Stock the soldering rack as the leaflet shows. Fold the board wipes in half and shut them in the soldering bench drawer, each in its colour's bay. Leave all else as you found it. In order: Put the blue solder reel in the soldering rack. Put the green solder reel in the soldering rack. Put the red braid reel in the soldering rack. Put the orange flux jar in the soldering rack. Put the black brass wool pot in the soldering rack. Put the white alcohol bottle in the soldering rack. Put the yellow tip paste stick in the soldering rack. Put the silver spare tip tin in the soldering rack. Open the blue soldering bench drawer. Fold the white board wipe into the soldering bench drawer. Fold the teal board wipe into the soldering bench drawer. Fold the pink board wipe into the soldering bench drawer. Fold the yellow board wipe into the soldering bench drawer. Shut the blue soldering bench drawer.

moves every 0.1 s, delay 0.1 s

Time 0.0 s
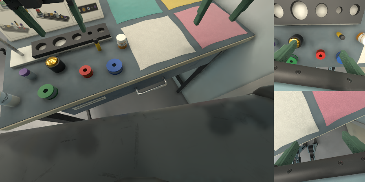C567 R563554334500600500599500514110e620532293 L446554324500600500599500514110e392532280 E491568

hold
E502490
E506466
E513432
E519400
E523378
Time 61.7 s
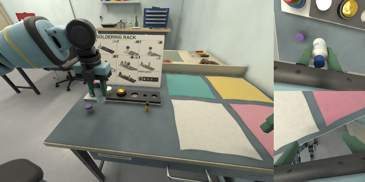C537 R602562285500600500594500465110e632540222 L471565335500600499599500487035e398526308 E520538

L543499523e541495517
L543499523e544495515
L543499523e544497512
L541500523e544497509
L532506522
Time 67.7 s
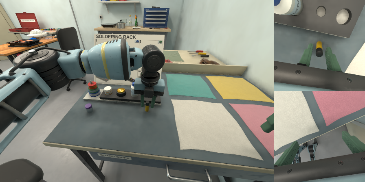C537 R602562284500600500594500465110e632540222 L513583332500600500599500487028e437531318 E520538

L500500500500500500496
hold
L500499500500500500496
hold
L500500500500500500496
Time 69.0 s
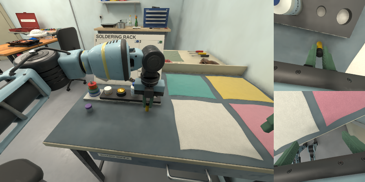C537 R602562284500600500594500465110e632540222 L513582332500600500599500487015e437531318 E520538

L500474503e500484497
L499470507
L499476522
L498488537
L498494542
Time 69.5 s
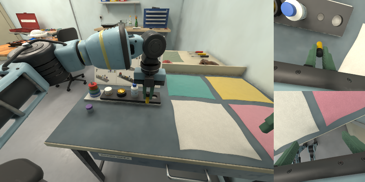C537 R602563285500600500594500465110e632541222 L513571339500600499599500487015e440526318 E520538

L498499536
L499505523
L500509512
L500507505
hold
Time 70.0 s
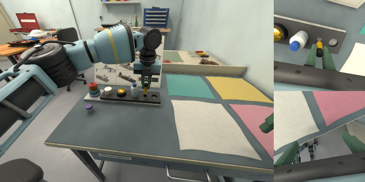C537 R602563285500600500594500465110e632540222 L512573352500600499599500487015e444528317 E520538

hold
L500500500
hold
L500504500
L500508500
L500509500
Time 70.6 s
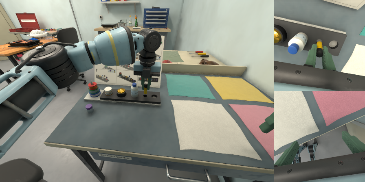C537 R602563285500600500594500465110e632540222 L512574353500600500599500487015e444529318 E520538

L500508499
L500507499
L500507500
L500507500e498501500
L500507500e499498500
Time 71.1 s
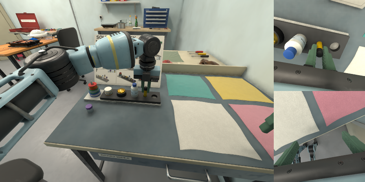C537 R602563285500600500594500465110e632540222 L512578352500600500599500487015e443530318 E520538

L500505500e499500500
L500505500
L500504500
hold
hold
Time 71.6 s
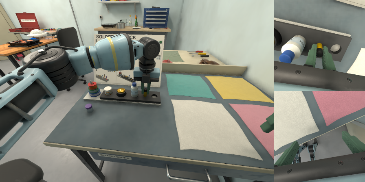C537 R602562285500600500594500465110e632540222 L512580352500600500599500487015e443530318 E520538

L500500500500500500514
L500500500500500500511
hold
hold
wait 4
L500494500
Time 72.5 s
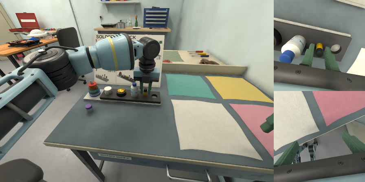C537 R602562285500600500594500465110e632540222 L512580352500600500599500487026e443530318 E520538

L500486500
L500478500
L499473499500500500504
L496471497
L491474492500500500504
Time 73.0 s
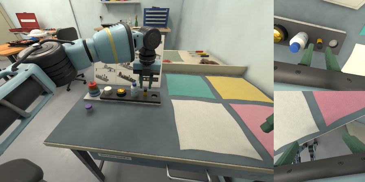C537 R602562285500600500594500465110e632540222 L511568352500600500599500487030e443525317 E520538

L481482484
L471492477500500500506e462493499
L464498475
L460501475
L457504480
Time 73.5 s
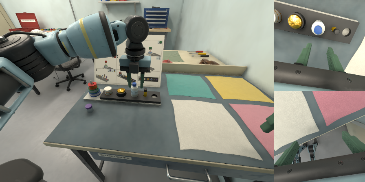C537 R602562285500600500594500465110e632540222 L493564339501600501599500487040e424523316 E520538

L454505486499500500505
L453506490
L452507493e456505485
L452507494
L452506493500500501505
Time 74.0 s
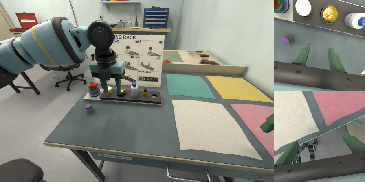C537 R602562285500600500594500465110e632540222 L468567335501600500599499487050e399527309 E520538

L454507493
L457508494
L464512495499500500500
L473515496
L483514497
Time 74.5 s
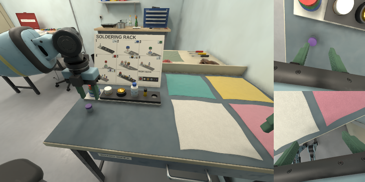C537 R602562285500600500594500465110e632540222 L449572332501600500599499487050e382533299 E520538

L489511498
L495506499
L498502500
hold
hold
L500506500500500500503
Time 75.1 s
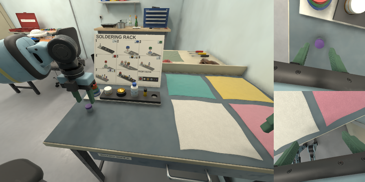C537 R602562285500600500594500465110e632540222 L446575332500600500599500487050e379534297 E520538

L500513500500500500495
L500519501e498502499
L501521501500500500494
L501518500
L500514500
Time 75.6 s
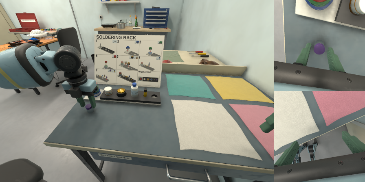C537 R602562285500600500594500465110e632540222 L447585332500600499599500487042e379537297 E520538

L500507500
hold
L500500500
L500500500500500500495
hold
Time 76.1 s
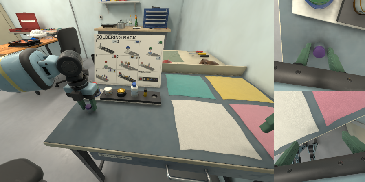C537 R602562285500600500594500465110e632540222 L447587332500600500599500487037e378537296 E520538

L500500500500500500495
hold
L500500500500500500495
hold
L500500500500500500495
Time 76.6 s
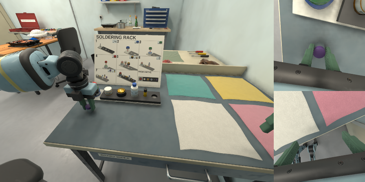C537 R602562285500600500594500465110e632540222 L447587332500600500599500487027e378537296 E520538

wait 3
L500493500
L500485500
L501477500
L504472500
L517472500
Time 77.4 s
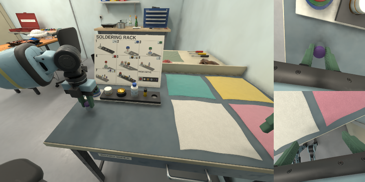C537 R602562285500600500594500465110e632540222 L447578332500600500599500487027e380535297 E520538

L531477501
L542487501e532486522
L547495500
L548498500
L548499500
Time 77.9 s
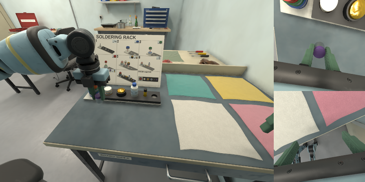C537 R602562285500600500594500465110e632540222 L469571332500600499599500487027e397529308 E520538

L548499500
L549499500e541492514
L549499500
L548498499
L548499499
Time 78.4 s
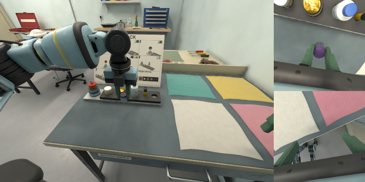C537 R602562284500600500594500465110e632540222 L493570332500600499599500487027e421525316 E520538

L547499502
L544499510e545497502
L541500519e544496499
L533501529
L525503536
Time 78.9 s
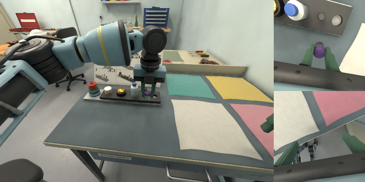C537 R602562285500600500594500465110e632540222 L517570337500600499599500487027e445525317 E520538

L517505535
L512506529
L506509517
L501512506
L499509502
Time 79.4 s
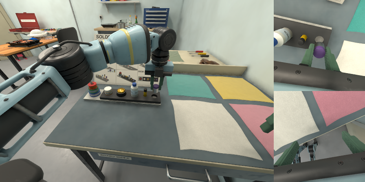C537 R602562285500600500594500465110e632540222 L524573351500600499599500487027e456528315 E520538

hold
hold
hold
L499504500
L499508499
L500510500
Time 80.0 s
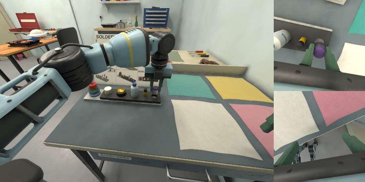C537 R602562285500600500594500465110e632540222 L524577351500600500599500487027e456530316 E520538

L500509500
L500508500
L500506500
L500506500
L500507500e499500500
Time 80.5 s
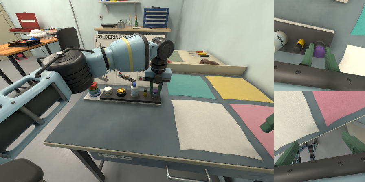C537 R602562285500600500594500465110e632540222 L524580351500600500599500487027e455532316 E520538

L500507500
L500506500
hold
L500502500
L500500500
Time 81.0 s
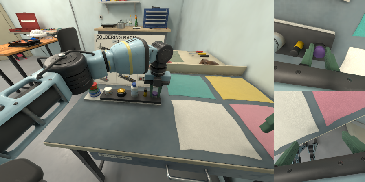C537 R602562285500600500594500465110e632540222 L524584351500600500599500487027e455533316 E520538

hold
L500500500500500500515
L500500500500500500508
hold
hold
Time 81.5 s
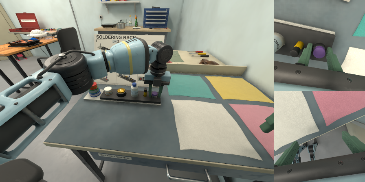C537 R602562285500600500594500465110e632540222 L524584351500600500599500487035e455533316 E520538

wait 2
L500499500
L500493500
L500487500
L500479500
L500474500
L500470499
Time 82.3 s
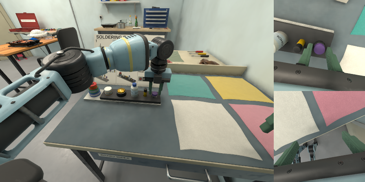C537 R602562285500600500594500465110e632540222 L524577351500600500599500487035e456529315 E520538

L500470496500500500506
L500473488e498482497
L500478479500500500511
L500485474
L500491474500500500503
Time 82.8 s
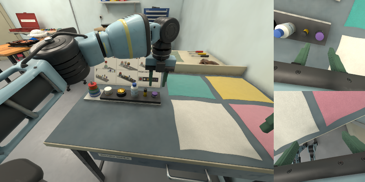C537 R602562285500600500594500465110e632540222 L524563345500600500599500487047e453521314 E520538

L500495479
L500496485
L500498492
hold
L500500500
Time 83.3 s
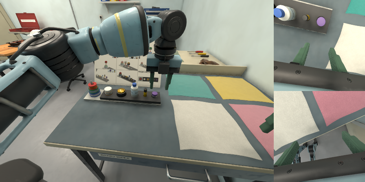C537 R602562285500600500594500465110e632540222 L524561336500600500599500487050e451520315 E520538

hold
E498501
E481508
E452522
E418537
E393548
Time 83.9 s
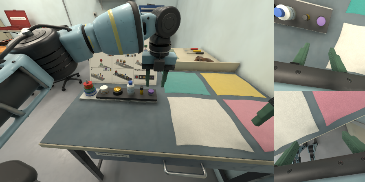C541 R592561301500600500598500481110e631539243 L507559339500600500600500503050e438519306 E511542

E387550
E400544
E432530
hold
hold
